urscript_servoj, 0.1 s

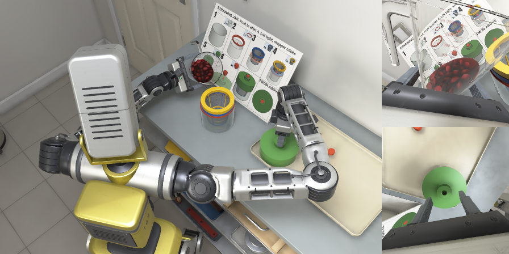R joints -46 98 49 108 96 -91 -64, 372 -414 113, 0 0 -100, -100 3 0, 64. L joints 43 9 -44 93 26 -37 145, 590 -80 152, 72 -67 -18, -56 -41 -72, 100. Torso joints 423. Base. Camera -415 -371 1229, 55 20 -81, 24 -97 -7
servoj([-0.8094, 1.7173, 0.8565, 1.8877, 1.6798, -1.5803, -1.1157]) # right
rq_move(106) # right
servoj([0.7484, 0.1623, -0.7722, 1.6159, 0.4528, -0.6492, 2.5228]) # left
rq_move(23) # left
set_torso([0.423])
set_base([0.000, 0.000, 0.0000])

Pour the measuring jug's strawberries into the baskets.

servoj([-0.8088, 1.7158, 0.8569, 1.8892, 1.6793, -1.5811, -1.1151]) # right
servoj([0.7513, 0.1520, -0.7778, 1.6137, 0.4209, -0.6413, 2.5088]) # left
rq_move(58) # left
set_base([0.000, 0.000, -0.0004])
